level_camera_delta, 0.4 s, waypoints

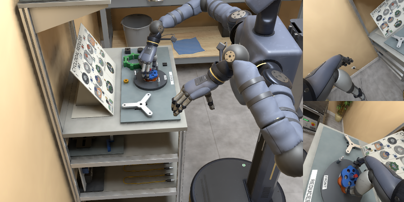R -28 984 1382, 0 100 -1, -47 -1 -88, 63, tips 14 6 124, 24 84 125, 6 85 125, -10 43 56, -22 41 51. L 119 717 814, 0 100 0, 100 0 3, 96, tips 15 12 123, 21 -106 124, 4 -106 125, -13 -107 122, -28 -104 102. Base. Camera 1053, -1 65 76, 100 2 0

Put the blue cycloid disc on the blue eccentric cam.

R500504500500500500485t503538493i499483498m500484496r500499500l501500500 L500500500 B500500500
